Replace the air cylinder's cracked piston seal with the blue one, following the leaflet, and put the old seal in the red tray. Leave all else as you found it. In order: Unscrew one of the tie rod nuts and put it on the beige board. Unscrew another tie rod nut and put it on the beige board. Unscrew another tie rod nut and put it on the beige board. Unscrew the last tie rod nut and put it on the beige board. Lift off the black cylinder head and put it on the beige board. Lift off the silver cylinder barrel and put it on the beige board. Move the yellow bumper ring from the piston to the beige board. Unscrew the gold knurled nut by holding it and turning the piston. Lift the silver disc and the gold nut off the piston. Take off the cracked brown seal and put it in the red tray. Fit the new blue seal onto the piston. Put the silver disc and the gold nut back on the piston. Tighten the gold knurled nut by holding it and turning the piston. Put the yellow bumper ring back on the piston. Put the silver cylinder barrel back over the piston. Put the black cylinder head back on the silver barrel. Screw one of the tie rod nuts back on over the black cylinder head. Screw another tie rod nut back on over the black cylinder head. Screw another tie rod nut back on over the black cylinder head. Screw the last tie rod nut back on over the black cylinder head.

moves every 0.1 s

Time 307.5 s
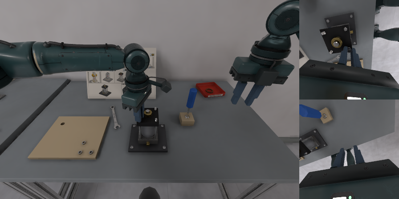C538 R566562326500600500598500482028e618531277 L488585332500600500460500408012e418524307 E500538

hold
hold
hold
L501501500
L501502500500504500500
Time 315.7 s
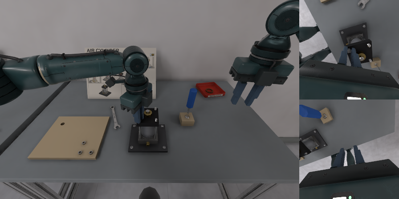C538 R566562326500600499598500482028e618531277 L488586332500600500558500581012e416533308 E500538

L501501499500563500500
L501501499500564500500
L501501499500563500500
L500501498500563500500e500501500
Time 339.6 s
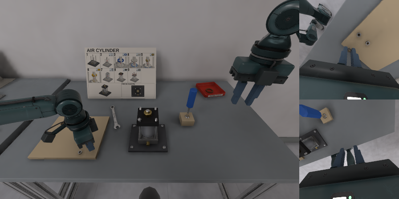C538 R566562326500600500598500482028e618531277 L443610322500600500445500584012e378545282 E500538

L527460521500465500500e521485526
L531464523500458500500e527485528
L534465525500455500500
L534465524500454500500
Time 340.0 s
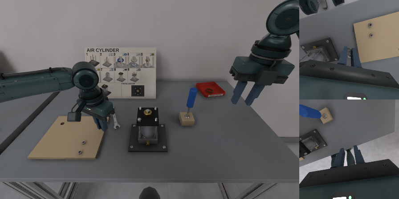C538 R566562326500600499598500482028e617531277 L456594331500600500408500539012e389538293 E500538

L536466524500454500500
L539467523500454500500
L544471522500453500500
L548476520501452500500e547483521
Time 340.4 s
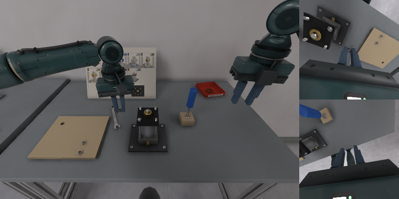C538 R566562326500600499598500482028e617531277 L473581340499600499404499473012e405532303 E500538

L552484516501453500500e550485518
L555490513501453499500e552488515
L553496511501456499500
L548499510501459500500
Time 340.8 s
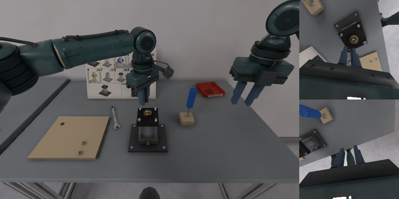C538 R566562326500600499598500482028e618531277 L495577346500600500440500420012e426527310 E500538

L536506507501470500500
L523512504501482500500
L509515502500492499500
L502513500500497499500
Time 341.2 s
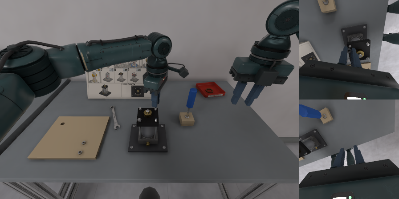C538 R566562326500600499598500482028e617531277 L503582347500600500461500408012e437529311 E500538

L500509499
L500504498
hold
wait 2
L500502499
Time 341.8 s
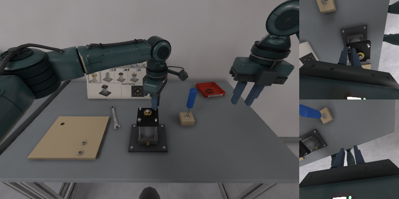C538 R566562326500600499598500482028e618531277 L503584347500600500461500408012e437530311 E500538

L501503498
L500504498
L500503499
L500504500
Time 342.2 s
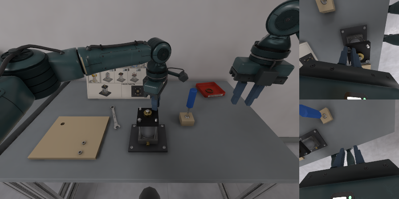C538 R566562326500600500598500482028e618531277 L503584346500600501461501408012e436531311 E500538

L500505500
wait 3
L500502501
L500499501
L500500501
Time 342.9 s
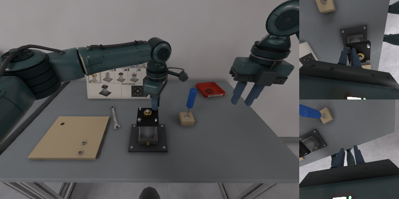C538 R566562326500600499598500482028e618531277 L503584346500600500461500408012e437531311 E500538

L500502500
L500504500
L500505500
hold
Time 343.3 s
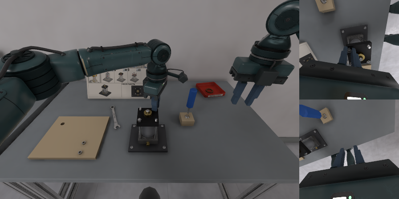C538 R566562326500600499598500482028e618531277 L503586346500600500461500408012e437531311 E500538

hold
hold
L501500500
L501501500500504500500
L501501500500525500500e501499500
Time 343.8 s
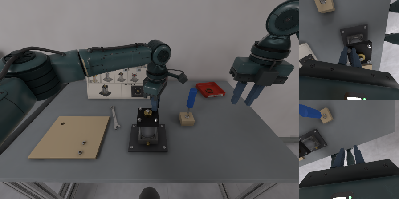C538 R566562326500600500598500482028e618531277 L503586347500600500456500410012e437532312 E500538

L501501500500548500500
L501501500500561500500
L501501499500563500500e499502500
L500501499500562500500
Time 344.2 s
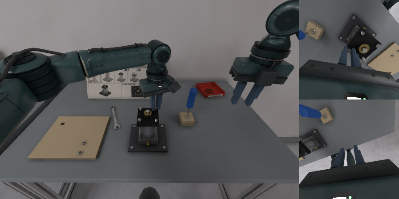C538 R566562326500600499598500482028e618531277 L503586346500600501404500473012e437532311 E500538

L500501499500562500500
L500501500500564500500
L500501500500564501500e501501500
L500500500500564501500
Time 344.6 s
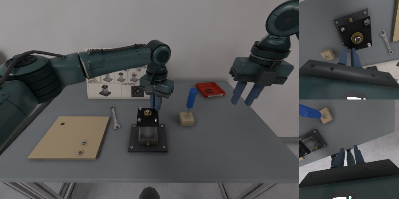C538 R566562326500600499598500482028e618531277 L503586347500600500419500559012e437534312 E500538

L500500499500563500500
L500500499500563500500e499502500
L500500499500562500500
L500500499500562500500
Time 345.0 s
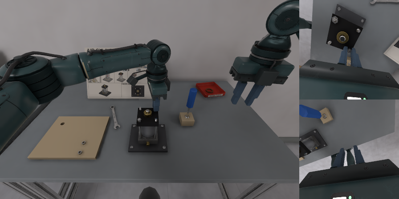C538 R566562326500600499598500482028e618531277 L503586346501600500496500600012e436534312 E500538

L500500499500563500500e500500500
L500500499500562500500
L500500499500563500500
L500500500500563500500
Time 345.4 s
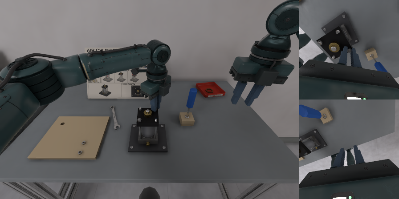C538 R566562326500600499598500482028e618531277 L503586347500600500576500566012e436535312 E500538

L500500500500562500500e501499500
L500500500500562500500
L500499500500563500500
L500499500500563500500
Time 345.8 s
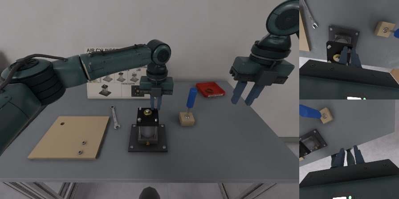C538 R566562326500600499598500482028e618531277 L503586347500600499598500482012e437536312 E500538

L500499500501561500500e499500500
L500499500500552499500
L500499500500541499500
L500499500500525500500
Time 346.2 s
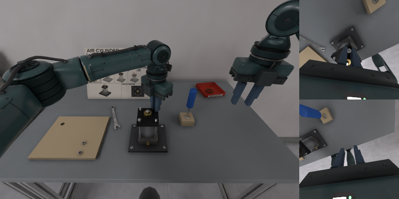C538 R566562326500600499598500482028e618531277 L503586347500600500565500424012e437537312 E500538

L500500500500512500514
L500500500500504500508
hold
hold
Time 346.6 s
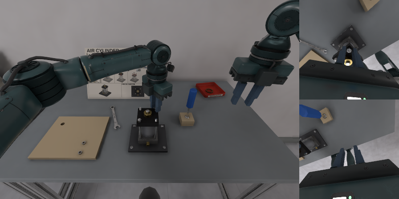C538 R566562326500600499598500482028e618531277 L503586347500600500560500420020e437537312 E500538

L500500500500496500500
L500500500500475500500e500498500
L500500500500452500500
L500500500500440500500e500498500
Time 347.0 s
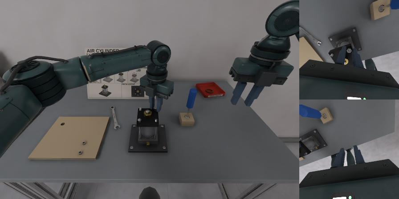C538 R566563326500600499598500482028e618531277 L503587347500600500589500454020e437537312 E500538

L500500500500438500500
L500500501500437500500e501496500
L500500501500437500500
L500500500500437500500
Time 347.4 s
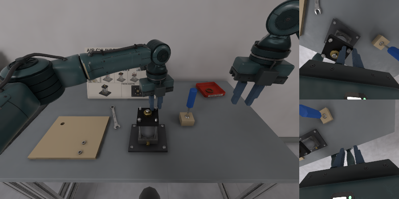C538 R566562326500600499598500482028e618531277 L503586347500600500591500541020e437535312 E500538

L500500499500438500500
L500500500500437500500e500497500
L500500500500438500500
L500500500500437500500
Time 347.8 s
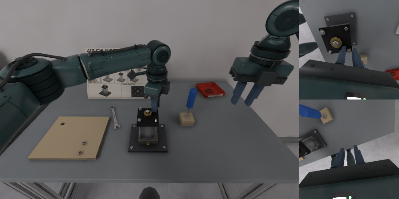C538 R566562326500600499598500482028e618531277 L503586347500600500525500597020e436535312 E500538

L500500499500438500500e501496500
L500500500500437500500
L501500500500438500500
L501500500500437500500
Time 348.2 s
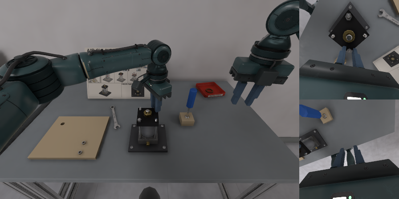C538 R566562326500600499598500482028e618531277 L503586346500600500440500580020e437534312 E500538

L500500500500437500500e499496499
L500500500500438500500
L500500500500437500500
L500500499500437499500e499498500
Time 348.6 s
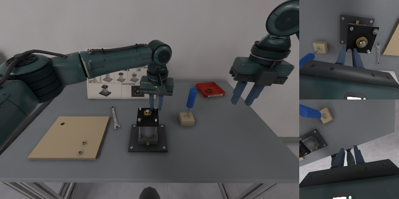C538 R566562326500600499598500482028e618531277 L503586346500600500400500503020e437533312 E500538

L499500500500437499500
L499500500500437500500e499495499
L500500500500440500500
L501499501500448500500
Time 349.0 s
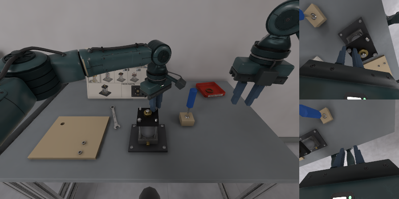C538 R566562326500600499598500482028e618531277 L503586346500600500434500425020e437532311 E500538

L500500500500459500500
L500501500500475500500
L500500501500488500480
L500500501
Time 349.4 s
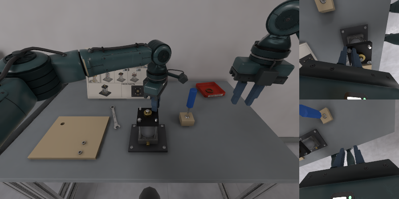C538 R566562326500600499598500482028e618531277 L503586347499600500461500408013e437532312 E500538

L500500500500499500500
hold
hold
hold
L500500500500525499500e499498500
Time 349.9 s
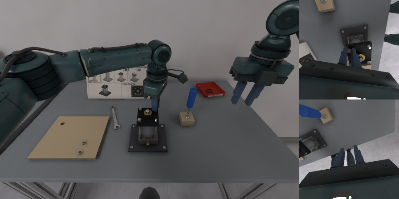C538 R566562326500600499598500482028e618531277 L503586347499600500458500409012e437532312 E500538

L500500500500550499500
L500500500500562500500
L500500499500563500500e499501500
L500500499500563500500
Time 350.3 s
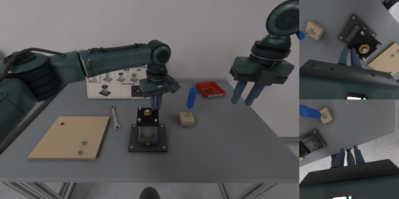C538 R566562326500600499598500482028e618531277 L503586346500600500403500474012e437532311 E500538

L500500499500562500500
L500500499500562500500
L500500499500562500500e499502500
L500500499500563500500
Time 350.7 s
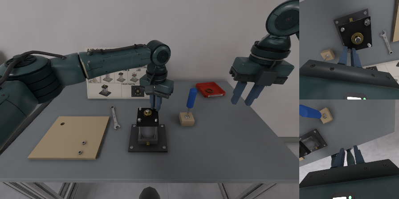C538 R566562326500600499598500482028e618531277 L503586346501600500419500559012e436534312 E500538

L500500499500563501500
L500500500500563501500e501502500
L500500500500563500500
L500500499500563500500
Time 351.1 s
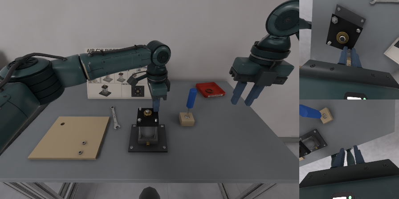C538 R566562326500600499598500482028e618531277 L503587347500600500496500600012e436535312 E500538

L500499499500562500500e500500500
L500499499500563500500
L500499499500563500500
L500499499500563500500e500500500
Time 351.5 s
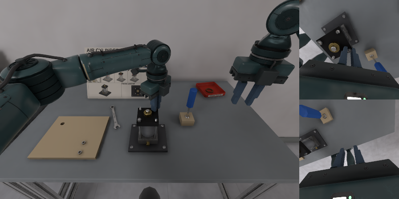C538 R566562326500600499598500482028e618531277 L503586346500600500576500566012e436536312 E500538

L500499499500563500500
L500499499500562500500
L500499499500563500500e500500500
L500499499500562500500
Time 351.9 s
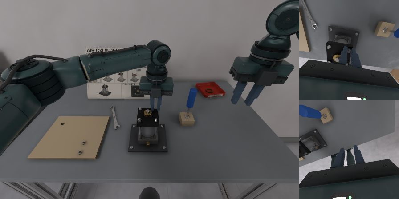C538 R566562326500600499598500482028e618531277 L503586346500600500598500482012e437536312 E500538

L500499500500561500500
L500499500500553500500
L500499500500541500500e501498500
L500500499500525500500
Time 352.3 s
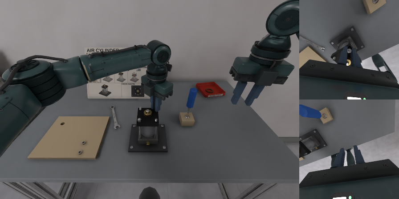C538 R566562326500600499598500482028e618531277 L503586347500600500565500424012e437536312 E500538

L500500499500512500514
L500500499500504500508
hold
hold
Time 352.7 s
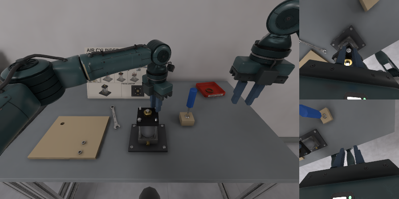C538 R566562326500600500598500482028e617531277 L503586346500600500560500420020e437536312 E500538

L500500501500496500500
L500500501500475500500
L500500500500452500500
L500500500500440500500e500498500
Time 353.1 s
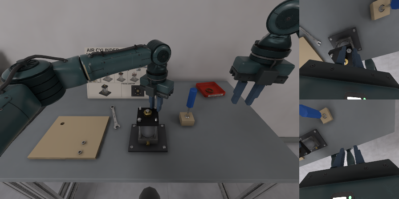C538 R566562326500600499598500482028e617531277 L503586346500600500589500454020e437536312 E500538

L500500500500438500500
L500499501500438500500
L499500500500437500500e499499500
L500499500500437500500
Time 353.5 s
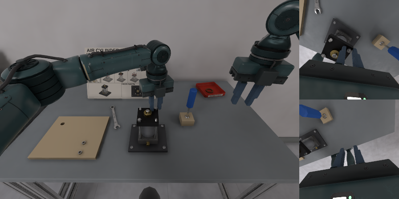C538 R566562326500600499598500482028e618531277 L503586347500600500591500541020e437536312 E500538

L500499500500438500500e501495500
L500500499500438500500
L500500499500437500500
L500500499500438500500
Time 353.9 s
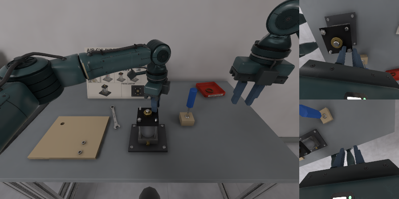C538 R566562326500600499598500482028e618531277 L503586346500600500525500597020e436535312 E500538

L500501500500438500500e501496500
L500501500500438500500
L500500500500437500500
L500500500500437500500
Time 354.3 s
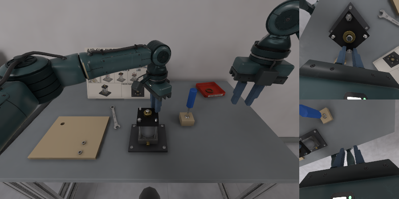C538 R566562326500600499598500482028e618531277 L503586346500600500439500580020e436534312 E500538

L500500500500437500500e501497500
L500500500500438500500
L500500500500437499500
L500500500500437499500e500496500
